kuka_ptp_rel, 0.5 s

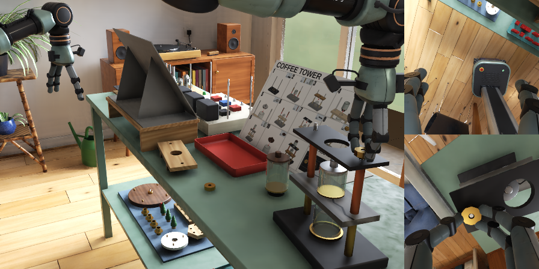R joints 5 62 60 63 -81 -65, 383 -690 247, 1 0 -100, 79 62 0, 18, tips 0 -20 145, 12 18 146, -12 12 145. L joints -4 1 110 1 -106 90, 391 237 193, 0 0 -100, 0 -100 0, 126, tips 0 75 145, 12 -74 147, -12 -74 147. Torso joints 941. Base. Camera -308 -890 525, 72 59 -36, 63 -77 0

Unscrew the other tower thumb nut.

R: PTP_REL {A1 0.18, A2 0.10, A3 -0.20, A4 0.12, A5 -0.31, A6 -58.31}
R: GRIP(2.7)
L: PTP_REL {A1 -0.16, A2 -0.28, A3 0.27, A4 -0.35, A5 -0.06, A6 -0.12}
